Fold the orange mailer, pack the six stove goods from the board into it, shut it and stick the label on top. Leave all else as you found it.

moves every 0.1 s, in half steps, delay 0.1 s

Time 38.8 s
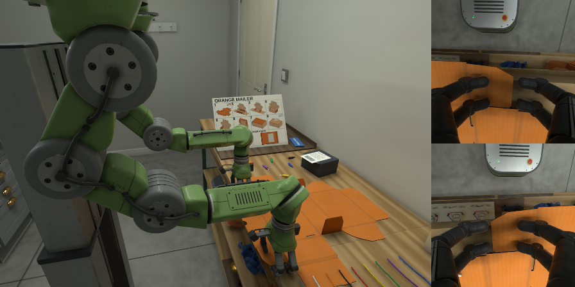C524 R543650369498600508478492597039t519472631i518528631m482527630r482473630e472573341 L527650447501600492478508597039t518528631i518472631m482472630r482528630e451577437

R497500512 L500500486
R499500509 L502502489
Rt500499500i500498499m500498499r500503499 Lt500501500i500502499m500502499r500497499
R497502505t500502500i500494498m500494498r500507498 Lt500498500i500506498m500506498r500493498
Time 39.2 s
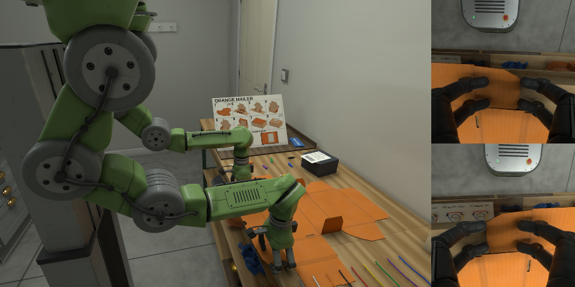C524 R543650371498600508478492597042t519469631i518528631m482527630r482469631e472573341 L527650445501600492478508597043t518531631i518472631m482472630r482531631e450577436

hold
R498500503
R498496503504500500500 L499496494496500500500
R500488504506500502500 L499490494492500497500
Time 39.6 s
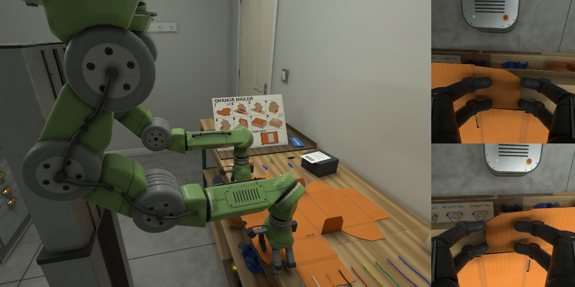C524 R543650371498600508478492597037t519469632i518522629m482522629r482470631e472573341 L527650445501600492478508597038t518531631i518478629m482478629r482530630e450577436

R498484506509500501500 L499484494492500497500
R498480506511500502500t500503499 L498480496492500497500
R497482505511500502500t500504499i500499500m500499500r500509497 L499480494489502498500t500496499r500492498
R498480506511500502500t500505498i500497500m500497500r500511497 L499482494489502498500t500495498i500503500m500503500r500489497
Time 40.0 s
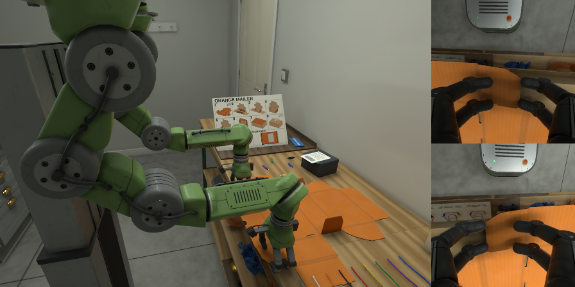C524 R543647371497599514479486597037t519469632i518522629m482522629r482470631e472572341 L527647444503599487478513597038t518532632i518478629m482478629r482531631e450576437

R497480508511500502500t500506497i500496499m500496499 L503480492488500497500t500494497i500504499m500504499
R498480511512500503500i500496499m500496499r500512496 L504480491488500497500i500504499m500504499r500488496
R497482512512500503500t500506497 L503480488488500497500i500503499
R497484515512498503500t500503499i500502501m500502501r500507499 L501482487488500497500t500497499i500498501m500498501r500492499
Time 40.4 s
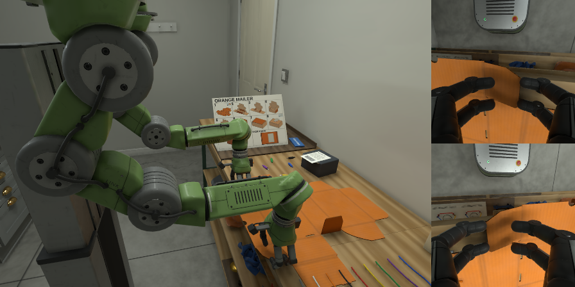C524 R543643372495598520479479596032t519470631i518518628m482518628r482471630e471571340 L527643444504598480478521595032t518530630i518482628m482482628r482529630e450574437

R497492515t500502499 L501490487t500498499r500493499
R498500511506500502500 Lt500499500
hold
Lt500499500i500498500m500498500r500495500
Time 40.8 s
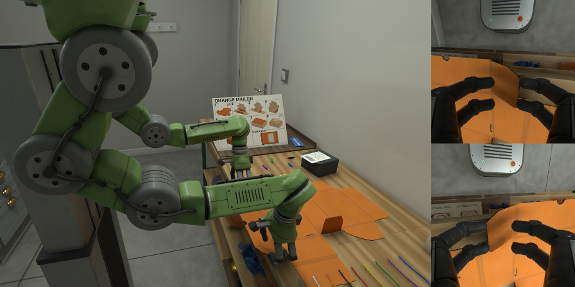C524 R543641373495597524479475595034t519470630i518520629m482520629r482471630e471570340 L527640443505597476478524595034t518529630i518480629m482480629r482529630e450574437

R497502508 L500504493496502500500t500500501i500497501m500497501r500496501
R497498512506498502500 L502498489494502498500t500501500i500497501m500497501
R495492516509498504500 L503492488489500498500t500498500i500501500m500501500r500493499
R495488518512500503500 L505488484487500499500t500496499r500491498
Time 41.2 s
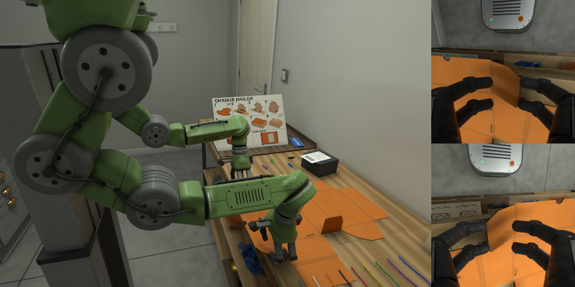C524 R542640373495596526479474594034t519470630i518520629m482520629r482471630e471570340 L527640442506597475479526594039t518532631i518477630m482477630r482532631e449574437

R495490518512500503500 L504488483487500499500
R495492518509498504500 L505490482489502498500
R494494520507498504500t500501501 L503492481
R493494526t500503501i500503500m500503500r500504500 L505492474t500496500i500500499r500493500
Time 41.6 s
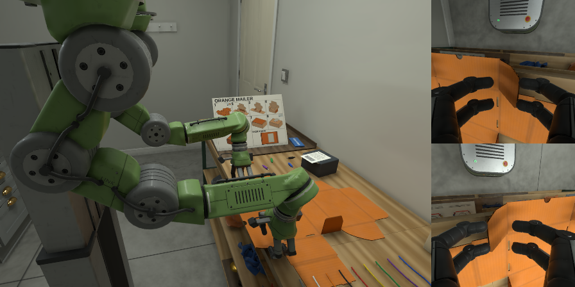C524 R542636376493595531479468592032t519472628i518520629m482520629r482473628e471569340 L528636440507595469479532592033t518528629i518479629m482479629r482527628e450573437

R492496531i500504501m500504501r500502502 L505492470496500500500i500501499m500501499
R492498538t500501502i500504501m500504501 L508494462i500499500m500499500r500496501
R491500544i500503501m500503501r500499503 L509498456t500501502i500497501m500498500r500500502
R487506553t500497503i500502500r500497503 L511506453t500503503i500496501m500496501r500502503
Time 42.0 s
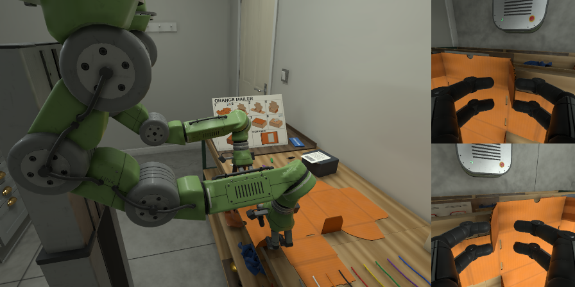C524 R541633382493595532479467592031t519476627i518524630m482524630r482477627e472568341 L529633434508594468479533592027t518522627i518479629m482479629r482522627e449572436

R485514557i500502500m500502500 L512514451t500504503m500496501r500504503
R487522553 L511522450i500497501
R492528545i500498500m500499500r500498503 L511526453t500503502m500498501r500506504
R498512529503500499500t500498501i500502501m500502501r500497502 L508512469t500502501i500496501m500497501r500505502
